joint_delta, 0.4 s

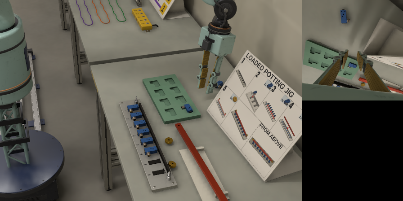R joints 28 60 70 -11 56 -41, 836 -492 936, -16 -10 -98, 33 -94 4, 38. Torso joints 227. Base. Camera 179 -1823 1957, 24 76 -60, 96 -29 2

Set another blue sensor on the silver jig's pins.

R440528430505526498500 B500500500
